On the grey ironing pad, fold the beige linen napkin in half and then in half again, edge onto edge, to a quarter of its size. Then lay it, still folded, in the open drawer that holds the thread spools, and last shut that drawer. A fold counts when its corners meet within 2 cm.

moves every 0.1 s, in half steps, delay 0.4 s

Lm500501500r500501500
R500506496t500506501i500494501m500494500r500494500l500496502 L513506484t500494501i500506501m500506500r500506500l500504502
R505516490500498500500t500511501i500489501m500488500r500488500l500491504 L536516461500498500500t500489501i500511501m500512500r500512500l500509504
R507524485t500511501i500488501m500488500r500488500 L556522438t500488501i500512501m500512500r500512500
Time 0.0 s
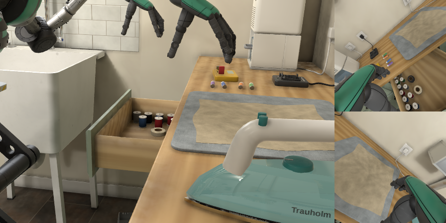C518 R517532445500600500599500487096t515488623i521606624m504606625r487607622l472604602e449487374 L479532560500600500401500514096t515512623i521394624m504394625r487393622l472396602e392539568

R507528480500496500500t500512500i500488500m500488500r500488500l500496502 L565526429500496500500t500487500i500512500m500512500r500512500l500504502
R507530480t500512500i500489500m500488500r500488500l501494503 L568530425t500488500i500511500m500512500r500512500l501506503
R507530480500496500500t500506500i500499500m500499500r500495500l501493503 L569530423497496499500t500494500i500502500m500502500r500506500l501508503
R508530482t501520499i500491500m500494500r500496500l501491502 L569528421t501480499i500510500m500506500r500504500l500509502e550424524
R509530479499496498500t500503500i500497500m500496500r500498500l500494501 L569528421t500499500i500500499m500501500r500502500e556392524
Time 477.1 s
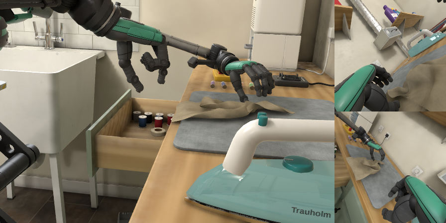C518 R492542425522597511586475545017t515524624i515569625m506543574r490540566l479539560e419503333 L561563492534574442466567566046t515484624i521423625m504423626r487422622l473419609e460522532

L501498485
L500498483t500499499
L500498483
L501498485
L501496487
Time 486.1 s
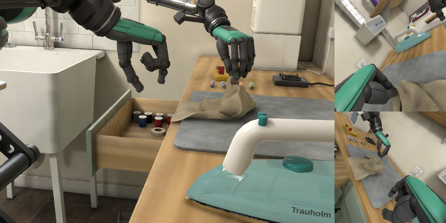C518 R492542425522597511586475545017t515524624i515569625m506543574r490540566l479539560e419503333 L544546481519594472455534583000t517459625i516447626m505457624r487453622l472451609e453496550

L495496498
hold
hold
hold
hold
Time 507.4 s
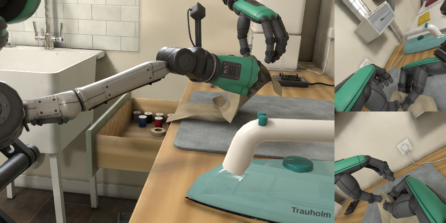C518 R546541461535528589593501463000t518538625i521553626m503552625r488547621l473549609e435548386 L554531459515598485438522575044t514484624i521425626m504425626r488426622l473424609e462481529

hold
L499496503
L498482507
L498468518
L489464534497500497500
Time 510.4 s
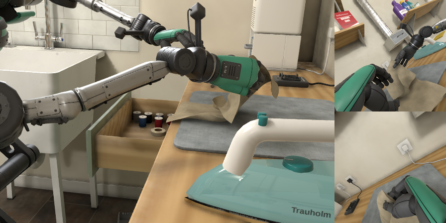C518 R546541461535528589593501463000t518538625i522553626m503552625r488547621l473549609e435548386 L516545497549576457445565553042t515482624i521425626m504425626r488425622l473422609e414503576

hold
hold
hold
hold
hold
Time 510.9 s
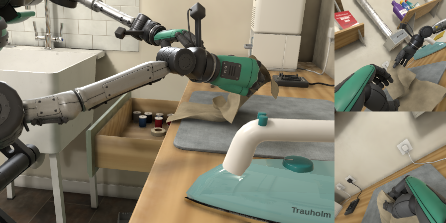C518 R546541461535528589593501463000t518538625i522553626m503552625r488547621l473549609e435548386 L516546497549576457445565553042t515482624i521425626m504425626r488425622l473422609e414503576

hold
hold
L500500500498500501500
hold
hold
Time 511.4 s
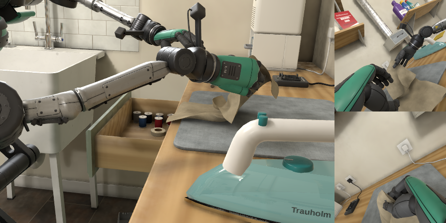C518 R547541460535528589593501463000t518538625i522553626m503552625r488547621l473549609e435548386 L516546497549576457445565553042t515482624i521425626m504425626r488425622l473422609e414503576

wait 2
L498500501
Le497500499
Le497500499
Le499500498
L501498502e499500498
Le497500499
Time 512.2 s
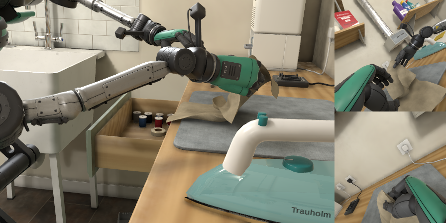C518 R547541460535528589593501463000t518538625i522553626m503552625r488547621l473549609e435548386 L516546497549576456445565552042t515482624i521425626m504425626r488425622l473422609e414503576

L499500503e497500499
Le497500499
L499498503500498500500e497500499
L499500498t500498500i500503499m500503499r500502500l500503500e501502497
Re500500500 L505510474496488495500t500497500i500502500m500502499r500503500e493570494
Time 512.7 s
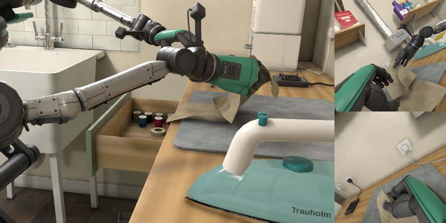C518 R547541460535528589593501463000t518538625i522553626m503552625r488547621l473549609e435548386 L516546497549576456445565552042t515482624i521425626m504425626r488425622l473422609e414503576

L510520447493476488500t501490499i500505499m500503499e493630481
L513532427490462485500t500500501i500499500m501500500e489690459
L522534421483446478500t500493499i500504500m500503500e474744431
L534534436477430472500t499503500i500499500m500500501e455778397
L541534457475420473500t500502500
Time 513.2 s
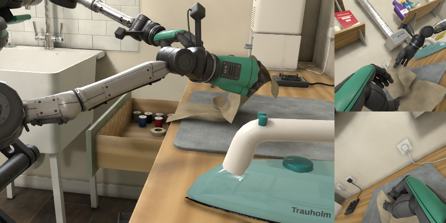C518 R546541461535528589593501463000t518538625i522553626m503552625r488547621l473549609e435548386 L516545496550575457445566552038t515480624i521427625m504427625r488426622l473424609e414504576

L546534468479430478500i500498500m500499500
R499496498 L542530452490452485500
L542526446496470489500
R501500497 L538520454499480492500
R501500502 L532516465500486494500
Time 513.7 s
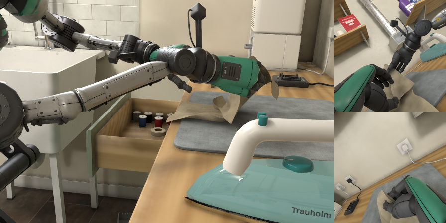C518 R547542460535528589593501463000t518538625i522553626m503552625r488547621l473549609e435549386 L519552476563568462445574540032t515476624i521429625m504428625r488428621l473425609e414544561

L522512474499490496500
L513506484499494496500
hold
hold
L498498501500500500500
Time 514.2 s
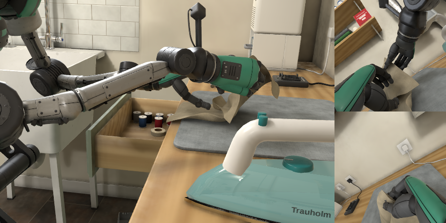C518 R547541460535528589593501463000t518538625i522553626m503552625r488547621l473549609e435548386 L531559466580557483445582514035t515478624i521428625m504428625r488428621l473425609e412568529

hold
R499500498 L500500500
R499498498
R497494503 L501500502
R495490510 L498502505
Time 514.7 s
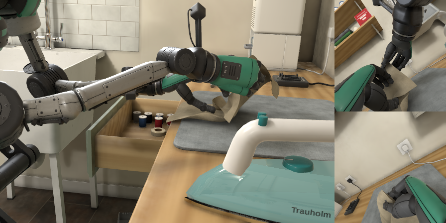C518 R547541461535528589593501463000t518538625i522553626m503552625r488547621l473549609e435548386 L532560464582556485446583512035t515478624i521428625m504428625r488428621l473425609e412569524

R497488514 L498504507
R496488512 L498504505
R496490508 L500502504
hold
hold
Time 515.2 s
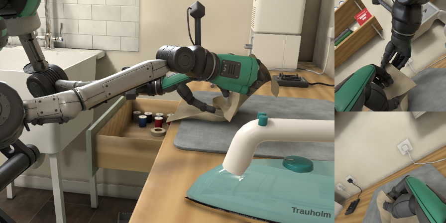C518 R546540461535528589593501463000t518538625i522553626m503552625r488547621l473549609e435548387 L532560464582556485446583512035t515478624i521428625m504428625r488428621l473425609e411569524

hold
hold
hold
hold
hold
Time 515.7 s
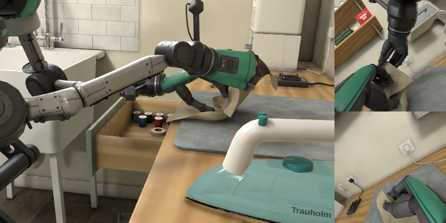C518 R546539463535528589593501463000t518538625i522553626m503552625r488547621l473549609e435548388 L532561465582556484446583512035t515478624i521428625m504428625r488428621l473425609e411569524

hold
hold
hold
hold
hold
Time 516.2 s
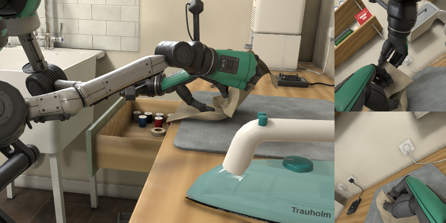C518 R546539463535528589593501463000t518538625i522553626m503552625r488547621l473549609e435548388 L532561465582556484446583512035t515478624i521428625m504428625r488428621l473425609e411569524

hold
L501494497498498494500e495504487
L505490496498494488500e490508467
L511492494497492486500e489512453
L514496492500492487500e492510450
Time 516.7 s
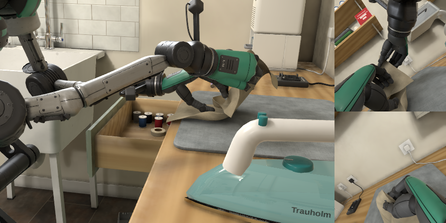C518 R546539463535528589593501463000t518538625i522553626m503552625r488547621l473549609e435548388 L532561465582556484446583512035t515478624i521428625m504428625r488428621l473425609e411569524

L518498491498492490500e503506463
L521496492e516500479
L521500494499496496500e522496492
L521498494499496498500e524494495
Rr500499500 L513498495e516496498
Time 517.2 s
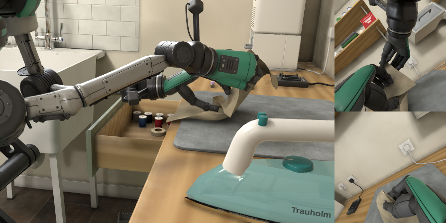C518 R546539463535528589593501463000t518538625i522553626m503552625r488547621l473549609e435548388 L534559464586549487452587508035t515478624i521428625m504428625r488428621l473425609e409571517

hold
hold
hold
hold
R500500500
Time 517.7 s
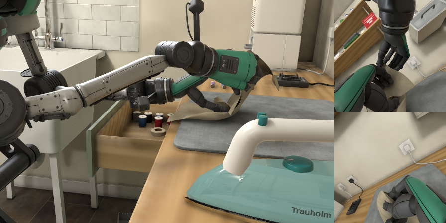C518 R546539463535528589593501463000t518538625i522553626m503552625r488548622l473549609e435548388 L539559463589545490455589506035t515478624i521428625m504428625r488428621l473425609e414571513

hold
hold
hold
hold
Lm501499501
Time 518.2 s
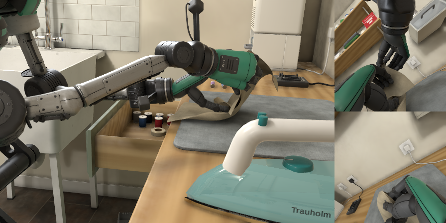C518 R546539463535528589593501463000t518538625i522552626m503552625r487549622l473549609e435548388 L539559463589545490455589505035t515478624i521428625m504428625r488428621l473425609e414571514

hold
L501500502501498497500
R503500503 L501502504499498492500e501500504
R507502506 L502506506499500485500m500499500
R510502509 L504506505500498483500
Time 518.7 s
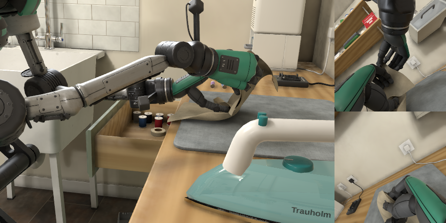C518 R546539463535528589593501463000t518538625i522552626m503552625r487548622l473549609e435548388 L539559463589545490455589506035t515478624i521428625m504428625r488428621l473425609e414571514

R510502509 L505504507499496481500m499500500
R509500507 L506502504498496484500
R508500505 L507500502497496486500
R509500507 L509498501499498492500
R508502505 L507498502
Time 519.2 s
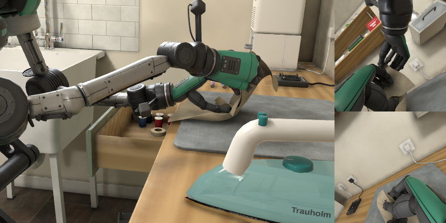C518 R547539464535528589593501463000t518538625i522553626m503552625r487548622l473549609e436547389 L540559463592538491462592505036t515478624i521428625m505428626r488428621l473425609e415570515

R504500505
hold
hold
hold
hold
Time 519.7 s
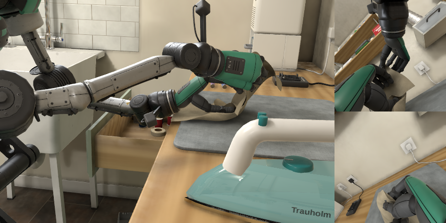C518 R549540466535528589593501463000t518538625i522553626m503552625r488547622l473549609e437545391 L542559464596527493473596503036t515478624i521428625m504428626r488428621l473425609e419569517

hold
hold
hold
hold
hold
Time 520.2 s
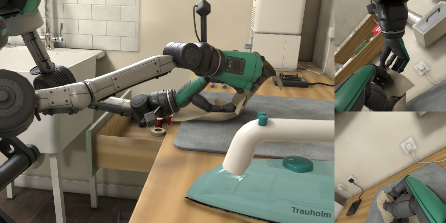C518 R550540466535528589593501463000t518538625i522553626m503552625r488547622l473549609e438545391 L542559465596527493473596503036t515478624i521428625m504428626r488428621l473425609e419569517

hold
hold
L482496504501502508500
L466492511501504519500
L450486521503506525500
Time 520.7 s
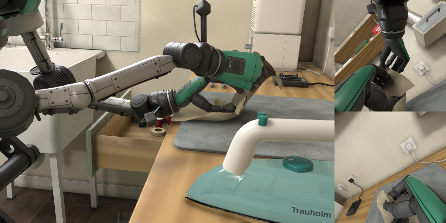C518 R550540466535528589593501463000t518538625i522553626m503552625r488547622l473549609e438545391 L542559465596527493473596503036t515478624i521428625m504428626r488428621l473425609e419569517

L447482529503510525500e440506527
L443482536505518524500e466484585
L446484539507522523500e491460629
L449486541506524521500
L450488538506522521500
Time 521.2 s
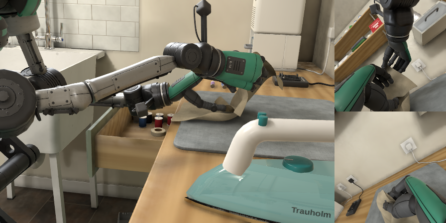C518 R550540466535528589593501463000t518538625i522553626m503552625r488547622l473549609e438545391 L536558466592539491462592505036t515478624i521428625m504428626r488428621l473425609e410571516

L455490534505518519500
L465490526504516516500
L480494516502510510500
hold
L500500500
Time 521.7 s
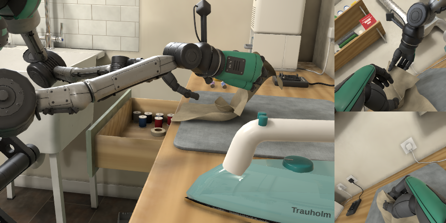C518 R550540466535528589593501463000t518538625i522553626m503552625r488547622l473549609e438545391 L522555476580557479446582517036t515478624i521428625m504428626r488428621l473425609e406561545

hold
hold
hold
hold
R498500501
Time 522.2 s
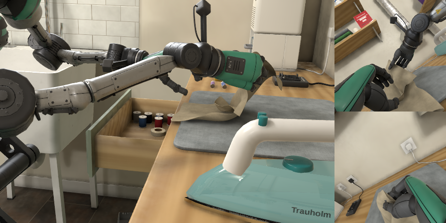C518 R550540466535528589593501463000t518538625i522553626m503552625r488547622l473549609e438545391 L517554479573563474441578523036t515478624i521428625m504428626r488428621l473425609e406551557

R490502508502496499500
R480506516502494499500
R474508521500494500500
R472510523500492500500
R479514523502492499500
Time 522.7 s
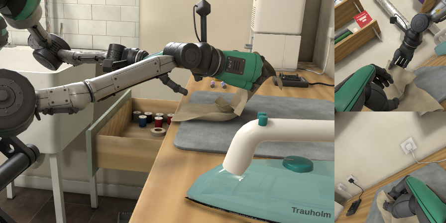C518 R550540466535528589593501463000t518538625i522553626m503552625r488547622l473549609e437545391 L517554479573563474441578523036t515478624i521428625m504428626r488428621l473425609e406551556

R487522522504494499500
R500526517506498498500
R515528511506498498500
R526524505506500498500
R532518499504500499500
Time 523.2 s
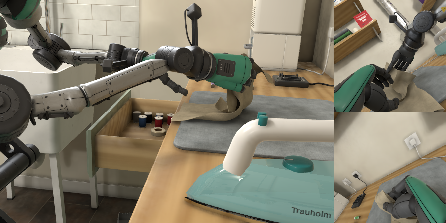C518 R544542471531528591595501468000t518538625i522553626m503552625r488547622l473549609e436548391 L517554479573563474441578523036t515478624i521428625m504428626r488428621l473425609e406551556

R530514500504500499500
R528510496504500499500
R516506498
R507502497
hold
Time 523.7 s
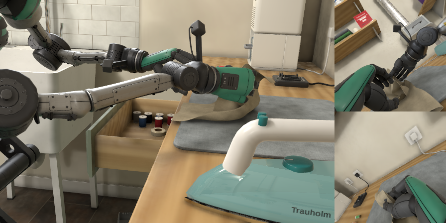C518 R548548474529523593595501470000t518538625i522553626m503552625r488547622l473549609e438545393 L517554479573563474441578523036t515478624i521428625m504428626r488428621l473425609e406551556

hold
hold
hold
hold
hold
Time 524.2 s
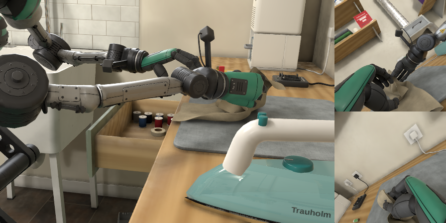C518 R552550473529521593595501470000t518538625i522553626m503552625r488547622l473549609e441541394 L517554479573563474441578523036t515478624i521428625m504428626r488428621l473425609e406551556

hold
hold
hold
hold
hold
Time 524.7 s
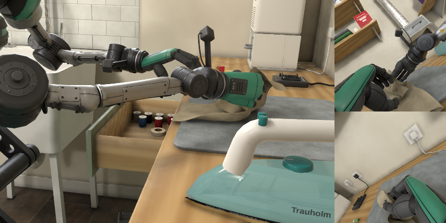C518 R552550474529521593595501470000t518538625i522553626m503552625r488547622l473549609e441541394 L517554479573563474441578523036t515478624i521428625m504428626r488428621l473425609e406551556

hold
hold
hold
hold
hold
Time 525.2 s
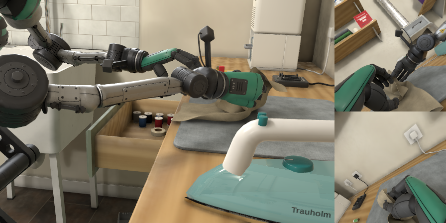C518 R552550474529521593595501470000t518538625i522553626m503552625r488547622l473549609e441541394 L517554479573563474441578523036t515478624i521428625m504428626r488428621l473425609e406551556

hold
hold
hold
hold
hold
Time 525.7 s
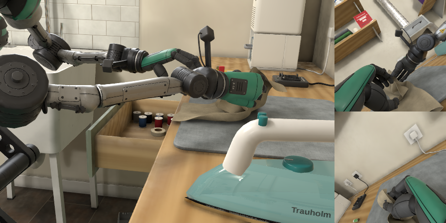C518 R552550474529521593595501470000t518538625i522553626m503552625r488547622l473549609e441541394 L517554479573563474441578523036t515478624i521428625m504428626r488428621l473425609e406551556

hold
hold
hold
hold
hold
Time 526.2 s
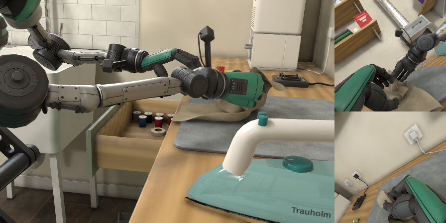C518 R552550474529521593595501470000t518538625i522553626m503552625r488547622l473549609e441541394 L517554479573563474441578523036t515478624i521428625m504428626r488428621l473425609e406551556

hold
L504502500489492504500t500498500i500502500m500502499r500502500l500503500
L509504501478484510500t500497499i500501500
L511506502473480514500t501490498i500504499m500504499
L511504502471480513500t500498500i499500500m501500500
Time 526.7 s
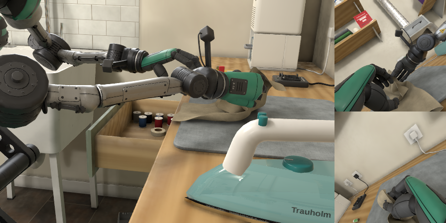C518 R552550474529521593595501470000t518538625i522553626m503552625r488547622l473549609e441541394 L517554479573563474441578523036t515478624i521428625m504428626r488428621l473425609e406551556

L511504502471480513500t500492499i500504500m500502500
L511506502473482512500t499505501i500500501m500499501e499528462
L511504502473482512500e501524463
L511506500473480512500m500499500
L511504500473480512500
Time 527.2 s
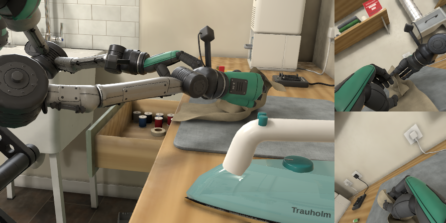C518 R552550473529521593595501470000t518538625i522553626m503552625r488547622l473549609e441541394 L519555479571564472434575501026t516472623i521430625m504431625r488430621l473428609e404558549

L511506500473480514500
L511506502473482514500
L511506502473482512500
L511504502473480512500
L515506499474480512500e511514455
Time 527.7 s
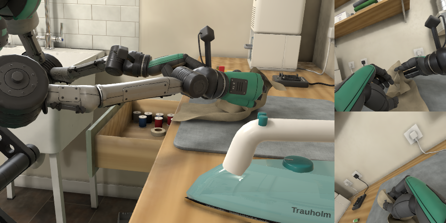C518 R552550474529521593595501470000t518538625i522553626m503552625r488547622l473549609e441541394 L522557479569564467428563472031t515476624i521431625m504430625r488430621l473428609e404565538

L526512490482486509500e522508462
L540516481489492506500
L545516477
L541512478
L532506482
